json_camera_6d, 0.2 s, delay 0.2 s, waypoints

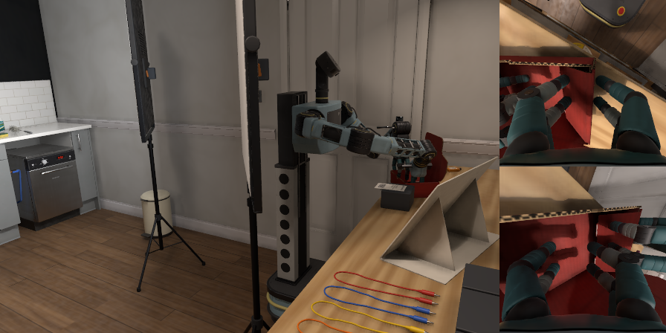R 741 64 1735, 9 59 80, 3 -80 59, 43, tips 19 -45 132, 19 14 131, -19 14 131, -19 -45 132. L 727 38 1826, 3 99 10, 7 -10 99, 36, tips 18 26 131, 19 -26 132, -19 -25 131, -19 25 131. Base. Camera 1392, -4 -97 -25
{"right": {"position": [0.741, 0.064, 1.735], "rotation": [-0.996, 0.024, 0.088, 0.033, -0.805, 0.593], "gripper": 0.043, "thumb": [0.019, -0.045, 0.132], "index": [0.019, 0.014, 0.131], "middle": [-0.019, 0.014, 0.131], "ring": [-0.019, -0.045, 0.132]}, "left": {"position": [0.727, 0.038, 1.826], "rotation": [-0.997, 0.025, 0.077, 0.074, -0.102, 0.992], "gripper": 0.036, "thumb": [0.018, 0.026, 0.131], "index": [0.019, -0.026, 0.132], "middle": [-0.019, -0.025, 0.131], "ring": [-0.019, 0.025, 0.131]}, "base": [0.000, 0.000, 0.000]}

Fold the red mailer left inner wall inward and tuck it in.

{"right": {"position": [0.741, 0.070, 1.740], "rotation": [-0.996, 0.018, 0.085, 0.034, -0.820, 0.572], "gripper": 0.050, "thumb": [0.018, -0.053, 0.131], "index": [0.019, 0.014, 0.131], "middle": [-0.019, 0.014, 0.131], "ring": [-0.019, -0.052, 0.132]}, "left": {"position": [0.731, 0.049, 1.829], "rotation": [-0.997, 0.025, 0.077, 0.072, -0.162, 0.984], "gripper": 0.035, "thumb": [0.018, 0.026, 0.131], "index": [0.019, -0.026, 0.131], "middle": [-0.019, -0.026, 0.131], "ring": [-0.019, 0.025, 0.131]}, "base": [0.000, 0.001, 0.001]}
